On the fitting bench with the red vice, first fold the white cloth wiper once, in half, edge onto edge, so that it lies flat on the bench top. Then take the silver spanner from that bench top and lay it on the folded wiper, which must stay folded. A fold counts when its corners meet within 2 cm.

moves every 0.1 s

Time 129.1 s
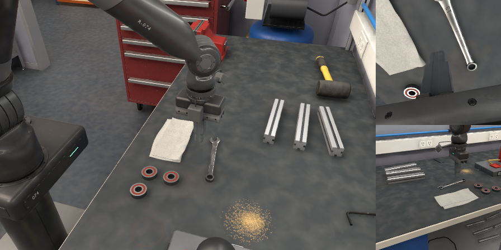C538 R505627400500600500594500465000e425511384

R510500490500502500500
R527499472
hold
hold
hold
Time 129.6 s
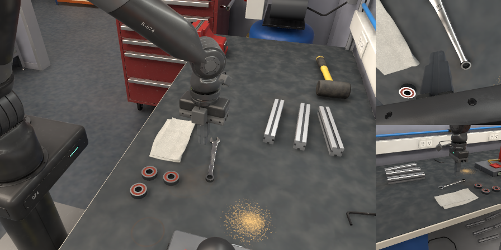C538 R510627395500600500592500462000e427512383

R505505500500497500540
R509510500500493500500
R511513500500490500500
R512513500500490500500
R511514500500490500500
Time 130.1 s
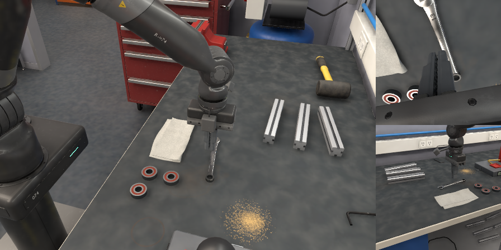C538 R515632395500600500597500476007e433516381

R508515500500491500500
R506516500500494500500
R503516500500497500500
R501513500
R500510500
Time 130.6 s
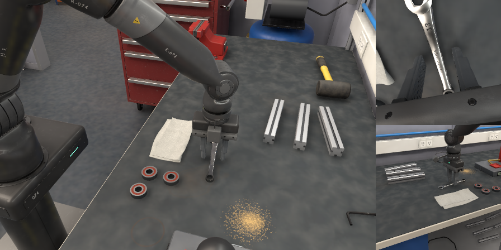C538 R517640395500600500599500483040e439520379

R500505500
hold
hold
R500500500500500500460
hold
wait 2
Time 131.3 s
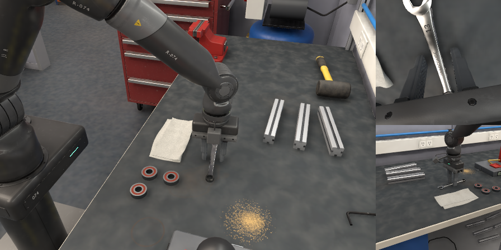C538 R517641395500600500599500483031e440521379

hold
hold
hold
hold
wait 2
R496489502
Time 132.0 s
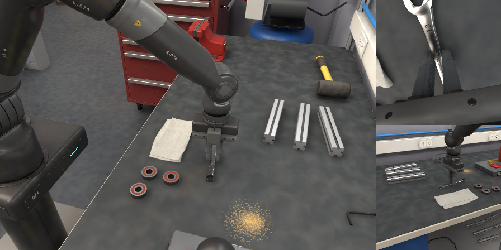C538 R517641395500600500599500483013e440521379

R491478506500501500500
R481474515500503500500
R471478522500504500500
R465486527500504500500
R462496528500505501500
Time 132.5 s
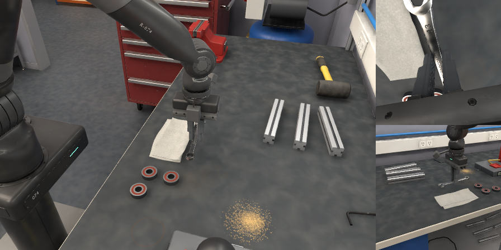C538 R503631405500600500597500477013e427512385

R463504528500505501500
R467508525500504500500
R476510518
R486510511
R494506505
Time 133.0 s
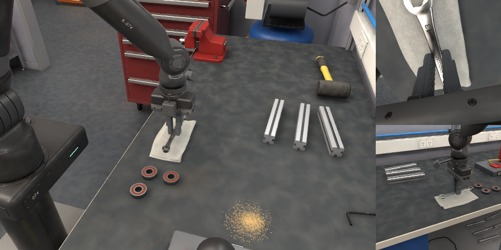C538 R490636416500600500596500473013e421508391

hold
hold
R500500500
R500501500
R500505500
R500509500
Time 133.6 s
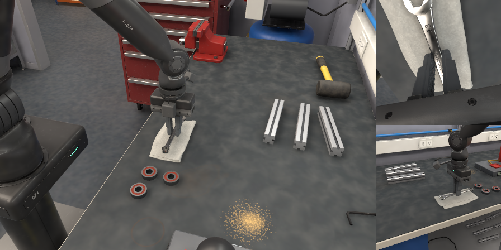C538 R490637416500600500596500473013e422509391

R500510501
R500508501500500500514
R500504500500500500508
hold
hold
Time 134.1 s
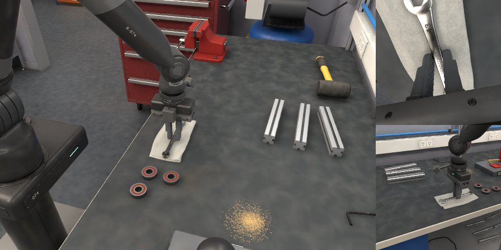C538 R490640416500600500596500473020e424510391

hold
hold
hold
hold
R500498500
R500487500
